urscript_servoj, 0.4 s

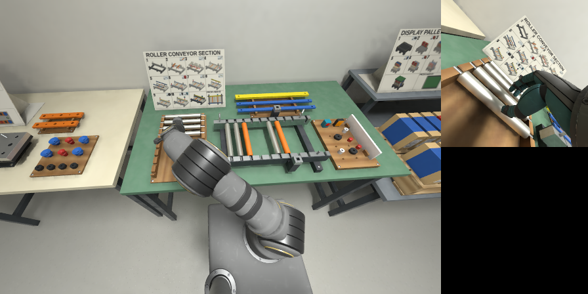R joints -67 43 -31 96 -75 21 118, 538 312 874, 33 0 -94, 94 0 33, 31, tips 13 17 104, 20 61 106, 5 61 105. Torso joints 505. Base. Camera 11 154 1466, 57 -4 -82, -7 -100 0
servoj([-1.1771, 0.7487, -0.5360, 1.6755, -1.3124, 0.3715, 2.0622])
rq_move(157)
set_thumb([0.013, 0.017, 0.104])
set_index([0.020, 0.061, 0.106])
set_middle([0.005, 0.061, 0.105])
set_torso([0.505])
set_base([0.000, 0.000, 0.0000])

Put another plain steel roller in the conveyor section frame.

servoj([-1.2234, 0.8384, -0.5924, 1.6750, -1.4037, 0.3300, 2.2387])
rq_move(155)
set_thumb([0.013, 0.018, 0.105])
set_index([0.020, 0.062, 0.106])
